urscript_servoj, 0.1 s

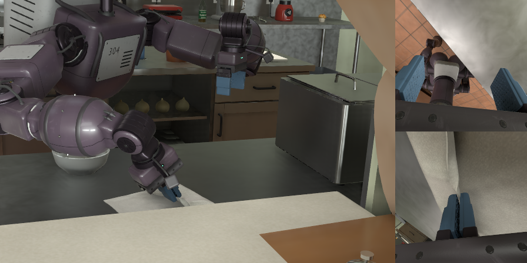R joints 37 74 -14 77 -78 76 -152, 655 -520 37, 26 47 -85, -41 -74 -53, 3. L joints 89 27 -46 97 78 -115 82, 586 -36 174, 0 0 -100, 0 -100 0, 94. Torso joints 187. Camera 1205 -1596 521, -40 87 -28, 90 43 4
servoj([0.6414, 1.2924, -0.2505, 1.3467, -1.3535, 1.3280, -2.6482]) # right
rq_move(248) # right
servoj([1.5479, 0.4643, -0.8001, 1.6999, 1.3637, -2.0133, 1.4327]) # left
rq_move(0) # left
set_torso([0.187])

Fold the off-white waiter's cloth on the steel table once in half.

servoj([0.5887, 1.3469, -0.2404, 1.3232, -1.3469, 1.3501, -2.6930]) # right
rq_move(246) # right
servoj([1.5473, 0.4646, -0.8006, 1.6992, 1.3633, -2.0129, 1.4318]) # left
